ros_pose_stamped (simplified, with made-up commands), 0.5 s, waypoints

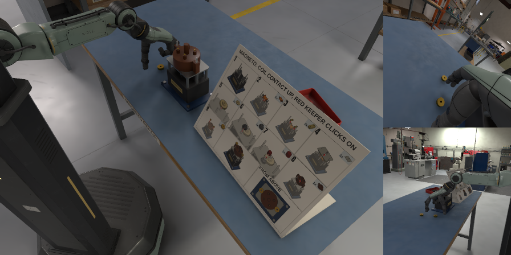R 413 -257 50, 0 0 -100, 76 -65 0, 104, tips 20 -6 149, 31 117 150, 8 118 150, -13 48 79. Base. Camera -461 -545 738, 63 12 -77, 17 -99 -2
pose: {position: {x: 0.4127, y: -0.2567, z: 0.0500}, orientation: {x: -0.907, y: -0.420, z: -0.002, w: 0.000}}
gripper: {position: 0.1043}
thumb: {thumb_x: 0.0197, thumb_y: -0.0056, thumb_z: 0.1489}
index: {index_x: 0.0307, index_y: 0.1174, index_z: 0.1502}
middle: {middle_x: 0.0081, middle_y: 0.1182, middle_z: 0.1498}
ring: {ring_x: -0.0134, ring_y: 0.0483, ring_z: 0.0793}
base: {forward: 0.0000, left: 0.0000, turn_left: 0.000}

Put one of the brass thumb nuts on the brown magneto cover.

pose: {position: {x: 0.4122, y: -0.2567, z: 0.0195}, orientation: {x: -0.907, y: -0.420, z: -0.002, w: 0.000}}
gripper: {position: 0.0662}
thumb: {thumb_x: 0.0197, thumb_y: 0.0144, thumb_z: 0.1490}
index: {index_x: 0.0306, index_y: 0.0975, index_z: 0.1502}
middle: {middle_x: 0.0081, middle_y: 0.0977, middle_z: 0.1498}
ring: {ring_x: -0.0134, ring_y: 0.0483, ring_z: 0.0794}
base: {forward: -0.0001, left: 0.0000, turn_left: 0.000}
